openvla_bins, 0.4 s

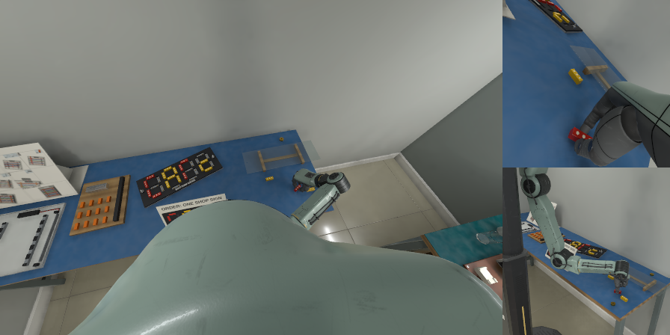R 254 107 914, -1 50 87, -65 -66 38, 2, tips 19 40 149, 22 69 150, 8 53 89, -13 48 79. Base. Camera 863, 0 -51 -86

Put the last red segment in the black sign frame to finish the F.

128 127 124 128 128 128 0 128 130 128 128 126 129 128 128 125 128 128 125 128 128 128
